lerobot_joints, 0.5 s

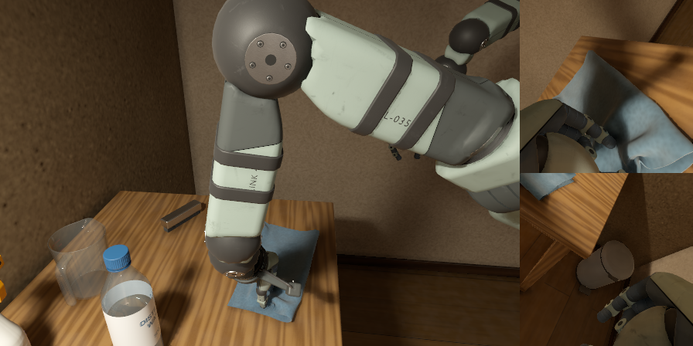R joints 126 33 66 133 61 2 -16, 379 -97 147, -23 -12 -97, 87 41 -26, 16, tips 12 19 104, 12 59 105, 5 37 63, -8 34 55. L joints 140 49 -32 118 -28 -15 -104, 343 351 14, 0 -2 -100, -58 81 -2, 15, tips 12 -20 105, 13 -60 106, 5 -36 61, -9 -35 53. Torso joints 657. Camera -45 641 504, 72 -52 -45, -60 -80 -2
{"right_j1.pos": 125.7, "right_j2.pos": 32.6, "right_j3.pos": 65.9, "right_j4.pos": 133.2, "right_j5.pos": 60.9, "right_j6.pos": 2.0, "right_j7.pos": -16.3, "right_grip.pos": 20, "right_thumb_x.pos": 12.3, "right_thumb_y.pos": 19.1, "right_thumb_z.pos": 104.0, "right_index_x.pos": 12.4, "right_index_y.pos": 58.9, "right_index_z.pos": 105.2, "right_middle_x.pos": 5.4, "right_middle_y.pos": 36.6, "right_middle_z.pos": 62.7, "right_ring_x.pos": -8.4, "right_ring_y.pos": 33.6, "right_ring_z.pos": 55.4, "left_j1.pos": 140.4, "left_j2.pos": 48.7, "left_j3.pos": -32.2, "left_j4.pos": 117.7, "left_j5.pos": -28.1, "left_j6.pos": -15.3, "left_j7.pos": -104.1, "left_grip.pos": 19, "left_thumb_x.pos": 12.4, "left_thumb_y.pos": -19.8, "left_thumb_z.pos": 104.7, "left_index_x.pos": 12.7, "left_index_y.pos": -59.6, "left_index_z.pos": 106.1, "left_middle_x.pos": 5.2, "left_middle_y.pos": -36.1, "left_middle_z.pos": 60.6, "left_ring_x.pos": -8.6, "left_ring_y.pos": -34.8, "left_ring_z.pos": 52.8, "t1.pos": 656.8}

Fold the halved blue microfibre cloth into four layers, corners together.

{"right_j1.pos": 125.7, "right_j2.pos": 32.6, "right_j3.pos": 65.9, "right_j4.pos": 133.2, "right_j5.pos": 60.9, "right_j6.pos": 1.9, "right_j7.pos": -16.3, "right_grip.pos": 19, "right_thumb_x.pos": 12.4, "right_thumb_y.pos": 19.0, "right_thumb_z.pos": 104.0, "right_index_x.pos": 12.2, "right_index_y.pos": 59.0, "right_index_z.pos": 105.1, "right_middle_x.pos": 5.4, "right_middle_y.pos": 36.5, "right_middle_z.pos": 62.2, "right_ring_x.pos": -8.4, "right_ring_y.pos": 33.7, "right_ring_z.pos": 55.2, "left_j1.pos": 143.9, "left_j2.pos": 46.5, "left_j3.pos": -34.6, "left_j4.pos": 119.4, "left_j5.pos": -28.4, "left_j6.pos": -16.5, "left_j7.pos": -102.9, "left_grip.pos": 22, "left_thumb_x.pos": 12.9, "left_thumb_y.pos": -15.7, "left_thumb_z.pos": 104.0, "left_index_x.pos": 12.6, "left_index_y.pos": -62.4, "left_index_z.pos": 104.5, "left_middle_x.pos": 5.2, "left_middle_y.pos": -36.3, "left_middle_z.pos": 61.9, "left_ring_x.pos": -8.5, "left_ring_y.pos": -33.6, "left_ring_z.pos": 55.3, "t1.pos": 656.8}
